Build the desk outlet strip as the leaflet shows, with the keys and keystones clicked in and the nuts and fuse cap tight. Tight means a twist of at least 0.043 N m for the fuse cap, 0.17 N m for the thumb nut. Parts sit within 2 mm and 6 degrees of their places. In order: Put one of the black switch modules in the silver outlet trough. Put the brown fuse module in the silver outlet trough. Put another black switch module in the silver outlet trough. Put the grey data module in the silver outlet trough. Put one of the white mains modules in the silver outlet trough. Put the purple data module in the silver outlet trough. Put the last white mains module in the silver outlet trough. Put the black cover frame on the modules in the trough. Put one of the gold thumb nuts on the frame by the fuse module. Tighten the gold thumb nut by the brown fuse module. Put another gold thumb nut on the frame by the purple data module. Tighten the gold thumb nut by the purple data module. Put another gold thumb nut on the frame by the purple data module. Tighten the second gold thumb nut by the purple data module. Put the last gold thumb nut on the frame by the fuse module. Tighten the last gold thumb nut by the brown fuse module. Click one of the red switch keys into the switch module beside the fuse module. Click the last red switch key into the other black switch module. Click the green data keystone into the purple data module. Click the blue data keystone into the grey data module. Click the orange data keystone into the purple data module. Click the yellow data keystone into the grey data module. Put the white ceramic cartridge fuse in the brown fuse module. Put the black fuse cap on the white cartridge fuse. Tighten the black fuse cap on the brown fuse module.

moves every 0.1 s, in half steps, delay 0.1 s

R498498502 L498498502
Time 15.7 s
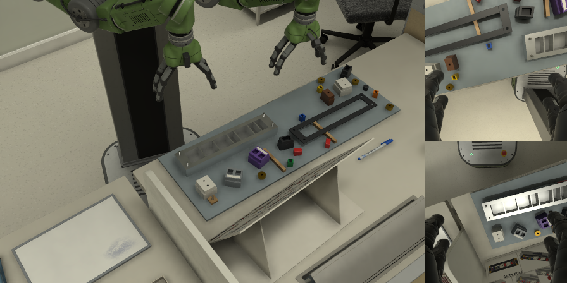C548 R478712494500600500595500530126t518426647i518574647m482574647r482426647e417677532 L558725534500600500405500470126t518574647i518426647m482426647r482574647e495685572

B498504502
B493515506
B486529511
B480540516
B477546519
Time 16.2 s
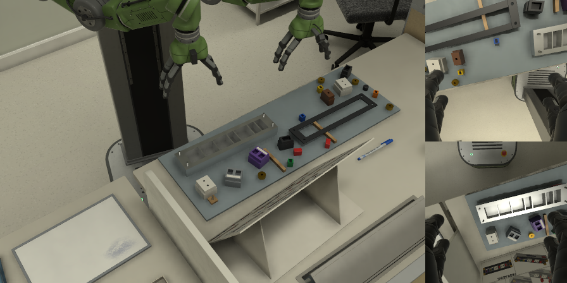C548 R487712502500600501595499533126t518426647i518574647m482574647r482426647e426676540 L566725544500600501405501467126t518574647i518426647m482426647r482574647e503684582

B477547519
B481540516
B487528511
B494513505
hold
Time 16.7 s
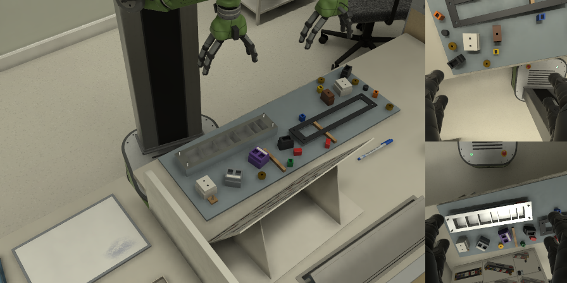C548 R507711520499600499593501537126t518426647i518574647m482574647r482426647e441676552 L584726566499600499407499463126t518574647i518426647m482426647r482574647e516684597

hold
hold
hold
hold
hold
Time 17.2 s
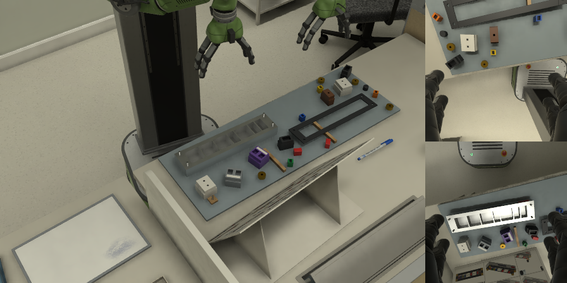C548 R505712518500600500593500537126t518426647i518574647m482574647r482426647e442676552 L582725564500600500407500463126t518574647i518426647m482426647r482574647e517684598

hold
hold
R493500496
hold
R488500497500502500500
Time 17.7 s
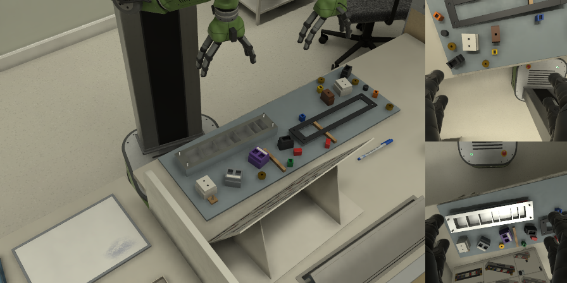C548 R505712518500600500593500537126t518426647i518574647m482574647r482426647e442676552 L583725564500600500407500463126t518574647i518426647m482426647r482574647e517684598

R469504491500506500500
R441510479500512500500e459506509
R414516464500520500500e446510512
R396518454500528500500e441514515
R388522452500532500500e445516518
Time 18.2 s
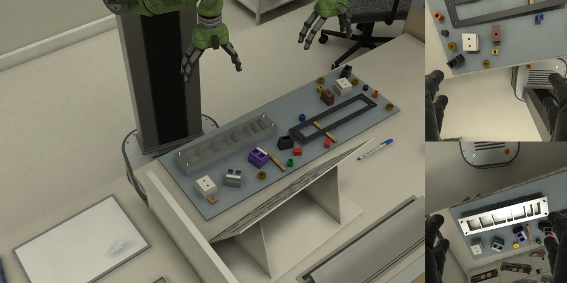C548 R489714511501600500597499524126t518426647i518574647m482574647r482426647e431679555 L583725565500600500407500463126t518574647i518426647m482426647r482574647e517684598

R388520452500536502500
R390520453500540502500
R392520453500542502500e467508519
R392522453500544502500e474506517
R392522453500544502500e481510510
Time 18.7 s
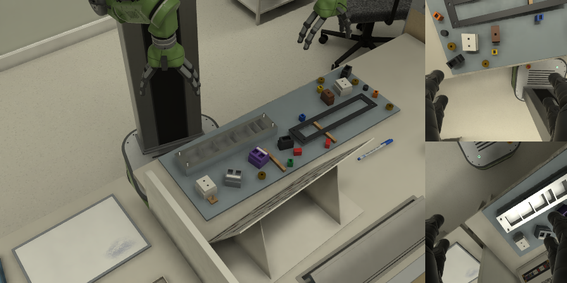C548 R462720499501600501599499489126t518426647i518574647m482574647r482426647e421682559 L583725565500600500407500463126t518574647i518426647m482426647r482574647e517684598

R390522453499546504500e489520502 Le500500500
R388520450500546502500
R388520450500546502500
R388520450500544502500e493506484
R392520453497544503500
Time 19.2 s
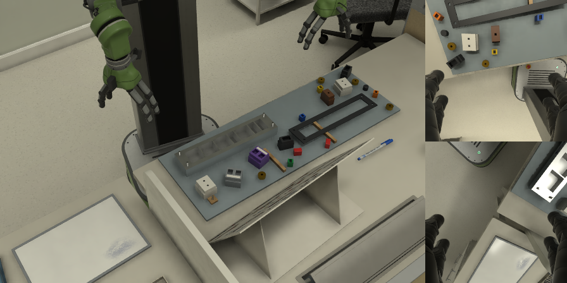C548 R434725486501600501588499452126t518426647i518574647m482574647r482426647e419686558 L583725565500600500407500463126t518574647i518426647m482426647r482574647e517684598

R390520453497542503500
R390520453500538502500
R390520451500534502500
R390520451500532502500
R399518455498528502500
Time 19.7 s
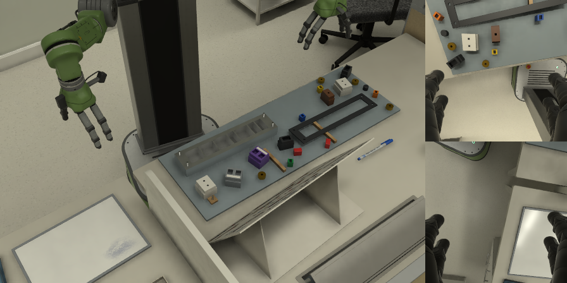C548 R409730475501600501569500428126t518426647i518574647m482574647r482426647e416688550 L583725565500600500407500463126t518574647i518426647m482426647r482574647e517684598

R418512465498520502500
R446508478497512503500
R474502490
hold
R500498502
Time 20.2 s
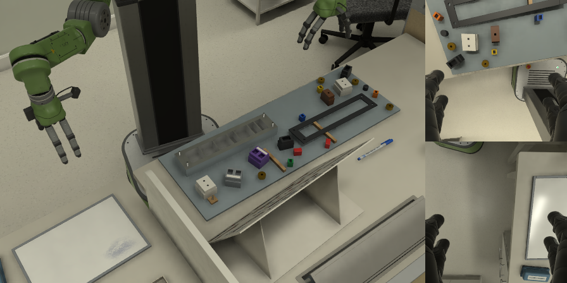C548 R394733468500600500559500420126t518426647i518574647m482574647r482426647e412689541 L583725565500600500407500463126t518574647i518426647m482426647r482574647e517684598

R502500502500500500500
R500502502 L500502502
R500512500e500508500 L500512502e502516498
R500528500e500524500 L500528502e502532498
R500544502e500542500 L500546502e500546500
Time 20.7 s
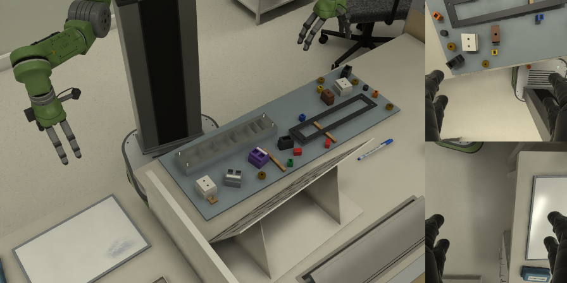C548 R394736468500600500559500420126t518426647i518574647m482574647r482426647e412691541 L583728565500600500407500463126t518574647i518426647m482426647r482574647e517687598

R500554502e500552502 L500556502e500552500
R500556502e500552502 L500556502e500554500
R500552502e500550500 L500552502e500552500
R500548502e500548500 L500546502e500548500
R500544502e500548500 L500544502e500546500
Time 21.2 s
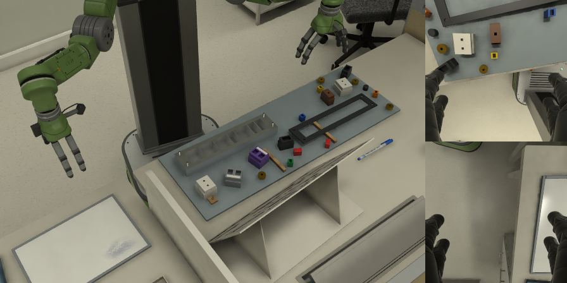C548 R394750468500600500560500420126t518426647i518574647m482574647r482426647e412704541 L583742565500600500407500463126t518574647i518426647m482426647r482574647e517701598

R500542502e500546500 L500542502e500544500
R500536502e500542498 L500538502e500540500
R500522502e500530498 L500524502e502528498
hold
hold
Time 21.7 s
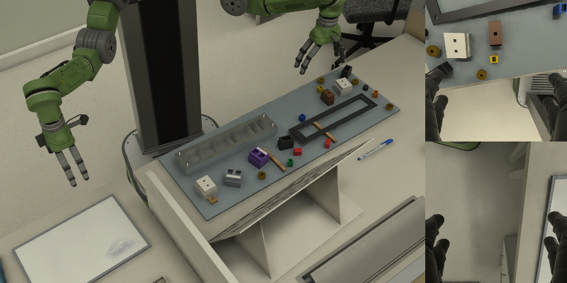C548 R394757468500600500559500420126t518426647i518574647m482574647r482426647e412713541 L583749565500600500407500463126t518574647i518426647m482426647r482574647e517709598

hold
hold
hold
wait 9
L488504481t500495500i500505500m500505500r500495500
L475508457502502500500t500489500i500511500m500511500r500489500
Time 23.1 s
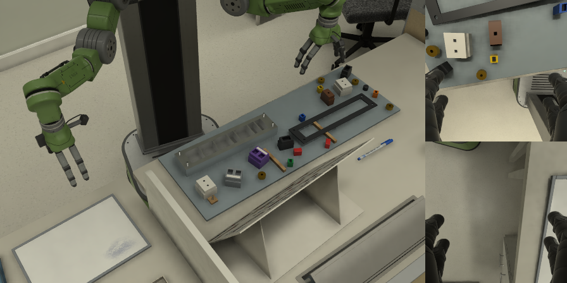C548 R394757468500600500559500420126t518426647i518574647m482574647r482426647e412713541 L582750564500600500407500463126t518573647i518427647m482427647r482573647e517709598

L460516430505502503500t500488500i500512500m500512500r500488500
L451520409509504504500t500490500i500511500m500511500r500489500
L445522397511506505500t500493500i500511500m500511500r500489500
L442522395511506505500t500495500i500511500m500511500r500489500
L440522392511506505500t500495500i500511500m500511500r500489500
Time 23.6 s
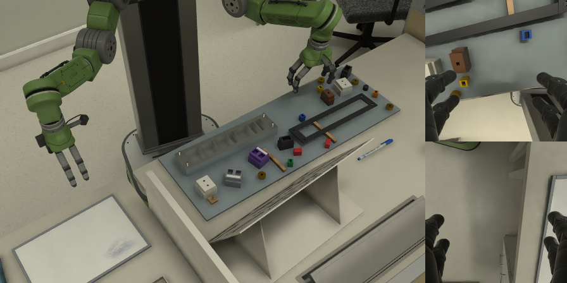C548 R394757468500600500559500420126t518426647i518574647m482574647r482426647e412713541 L571754544497600508406500466099t518558647i518443647m482443647r482556647e519707593

L440522392511506505500t500494500i500511499m500511499r500489499
L442522393511506505500t500493500i500511495m500511495r500489495
L442522395509506504500t500492500i500512490m500512490r500488490
L443520397507504504500t500491499i500513485m500513485r500487485
L448522404507504504500t500491495i500511488m500511488r500489488
